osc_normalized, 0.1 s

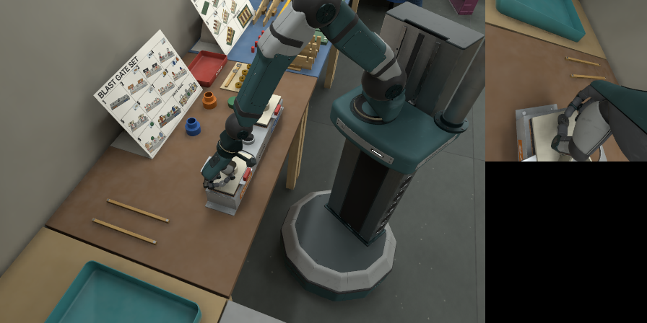R 517 -163 911, -19 2 -98, 94 -30 -19, 8, tips 18 30 107, 18 61 108, 7 44 66. Base. Camera 810 408 1801, -35 -53 -78, -80 59 -4

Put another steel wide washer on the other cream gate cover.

[0.002, -0.001, -0.011, 0.000, 0.000, 0.000, 0.90, 0.000, 0.000, 0.000, 0.000, 0.000, 0.000, 0.000, 0.000, 0.000, 0.000, 0.000, 0.000]
